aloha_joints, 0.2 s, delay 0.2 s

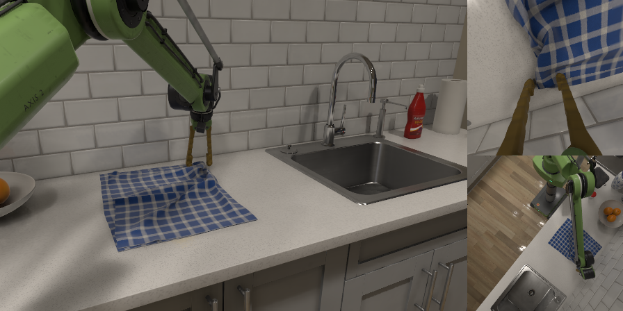R joints -51 65 116 6 79 -30, 659 810 933, 2 21 -98, -99 17 1, 49. Torso joints 359. Camera 251 -263 1352, 42 85 -33, 90 -44 1
[-0.897, 1.143, 2.025, 0.101, 1.382, -0.518, 0.51, 0.359]

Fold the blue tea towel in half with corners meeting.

[-0.896, 1.141, 2.024, 0.102, 1.382, -0.519, 0.21, 0.359]
